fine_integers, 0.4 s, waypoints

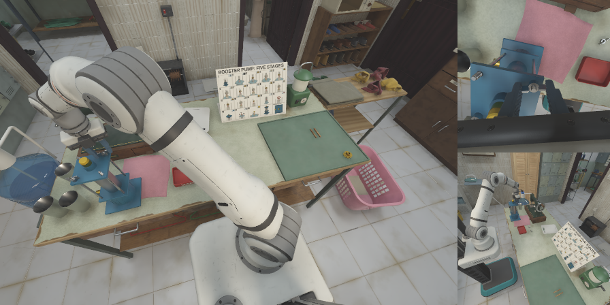R 491 451 276, 0 0 -100, 26 -96 0, 35. Base. Camera -7 129 801, 56 -17 -81, -30 -96 0
49139,45085,27636,31113,4185,2,3483,0,0,0

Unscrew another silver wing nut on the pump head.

49151,45098,27705,29240,11428,6,4982,72,1,0
